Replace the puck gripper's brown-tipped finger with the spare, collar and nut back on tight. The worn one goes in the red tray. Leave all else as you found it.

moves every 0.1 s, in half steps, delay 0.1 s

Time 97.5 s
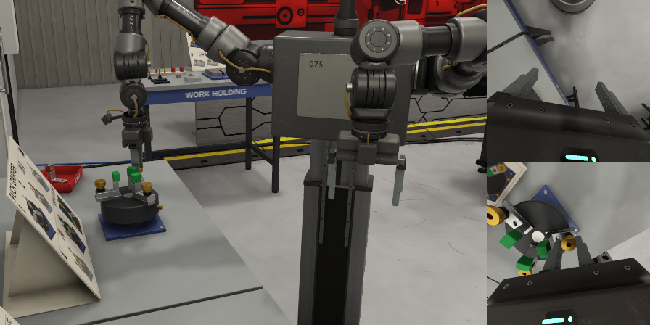C518 R426624607500600500518500598026e426498634 L557596489500600500597500474110e616520501

R501500502500634500500e502496492
R501500502500632500500
R501500502500632500500
R502500501500634500500e502498492
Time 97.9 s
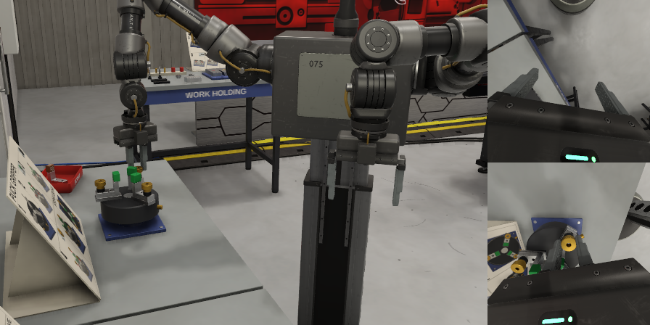C518 R426624607500600500588500548026e426497632 L557596489500600500597500474110e616520501

R501500502500634500500
R502500501500632500500
R502500501500634500500e501496490
R501500502500634500500
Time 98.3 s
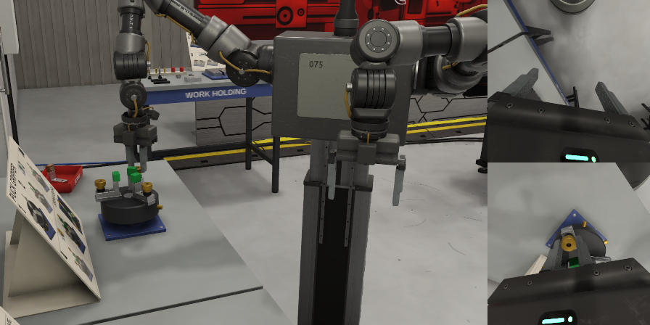C518 R426624607500600500592500461026e427497631 L557596489500600500597500474110e616520501

R501500502500608500500
R501500502500558500500
hold
hold
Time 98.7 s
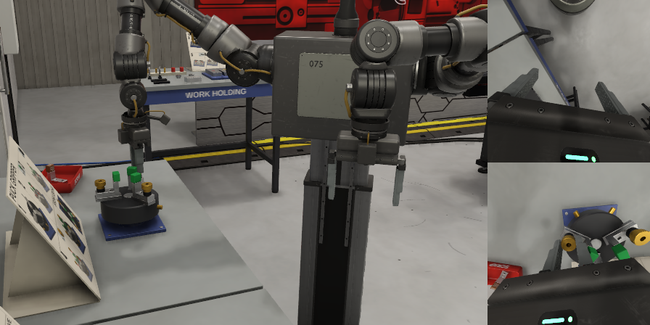C518 R426624607500600500548500412026e427496630 L557596489500600500597500474110e616520501

R501500502500500500500
hold
R502500501500500500510
R502500501500500500507
hold
